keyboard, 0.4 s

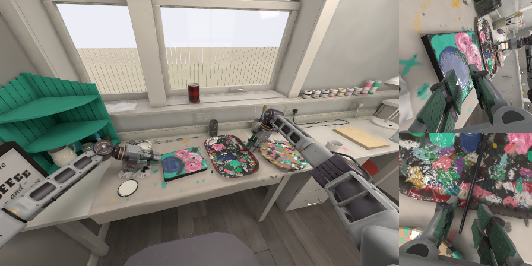R 335 564 645, -33 94 -6, -17 0 99, 36. L -226 507 490, 81 50 29, 48 -86 17, 25. Camera 598, 0 57 82, 100 0 0

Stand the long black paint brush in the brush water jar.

R> s1 x35
